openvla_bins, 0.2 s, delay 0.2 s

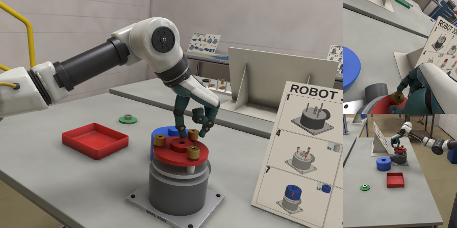R 48 40 604, -8 94 34, 94 -4 34, 16, tips 16 25 124, 15 69 125, 6 44 67, -10 41 60, -22 40 54. Base. Camera 387, 8 -94 -33

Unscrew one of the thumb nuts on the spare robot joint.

128 128 128 125 163 140 47 128 128 128 128 128 128 128 128 129 128 128 129 128 128 129 128 128 128
